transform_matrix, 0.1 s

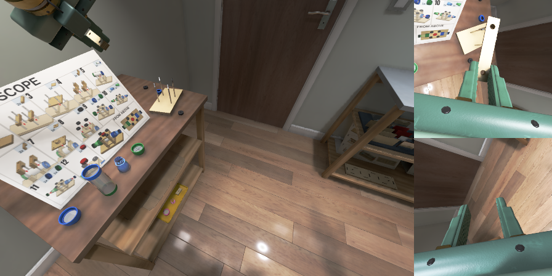R 416 -562 944, 74 -21 -64, -66 -41 -63, 38. L 596 265 1107, 71 0 -71, 57 -59 57, 15. Base. Head 3 48. Camera 214 4 1220, 67 3 -74, 5 -100 0
right matrix: 0.131 -0.660 0.740 0.416 -0.888 -0.410 -0.208 -0.562 0.441 -0.630 -0.639 0.944; gripper: 0.038
left matrix: 0.413 0.571 0.709 0.596 0.810 -0.587 0.002 0.265 0.417 0.573 -0.705 1.107; gripper: 0.015
base: 0.000 0.000 0.000
head: 0.052 0.833

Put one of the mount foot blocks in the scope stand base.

right matrix: 0.131 -0.660 0.740 0.417 -0.888 -0.410 -0.209 -0.562 0.441 -0.629 -0.640 0.944
left matrix: 0.413 0.571 0.709 0.596 0.809 -0.587 0.001 0.265 0.417 0.573 -0.705 1.107; gripper: 0.000
base: 0.017 -0.005 0.011
